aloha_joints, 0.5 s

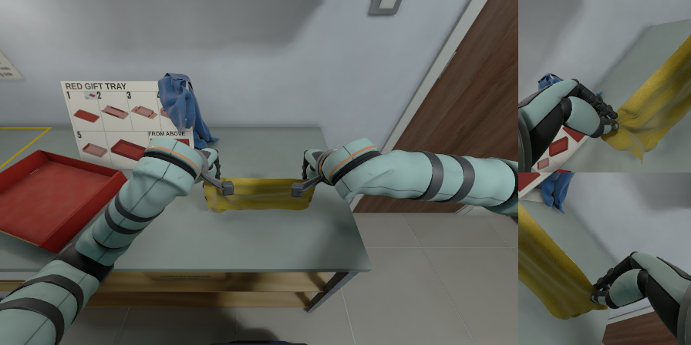R joints 78 59 -60 130 75 -107 115, 499 -117 954, 17 0 -98, 98 8 17, 0, tips 12 28 105, 19 39 104, 3 40 106. L joints 52 28 -26 128 74 -143 103, 500 108 956, 17 0 -99, -98 6 -17, 0, tips 12 -27 105, 19 -38 104, 4 -39 106. Torso joints 195. Base. Head 0 36. Camera 178 0 1314, 68 0 -73, 0 -100 0
[0.908, 0.495, -0.455, 2.233, 1.283, -2.487, 1.794, 0.00, 0.012, -0.027, 0.105, 0.019, -0.038, 0.104, 0.004, -0.039, 0.106, 1.361, 1.030, -1.049, 2.272, 1.302, -1.863, 2.000, 0.00, 0.012, 0.028, 0.105, 0.019, 0.039, 0.104, 0.003, 0.040, 0.106, 0.195, 0.000, 0.000, 0.000, 0.001, 0.629]

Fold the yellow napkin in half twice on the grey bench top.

[0.896, 0.587, -0.561, 2.389, 1.469, -2.635, 2.092, 0.00, 0.014, -0.047, 0.098, 0.016, -0.029, 0.099, 0.004, -0.033, 0.102, 1.367, 1.041, -1.099, 2.432, 1.369, -1.997, 2.194, 0.00, 0.015, 0.048, 0.098, 0.016, 0.027, 0.100, 0.004, 0.034, 0.102, 0.196, 0.000, 0.000, 0.000, 0.003, 0.631]
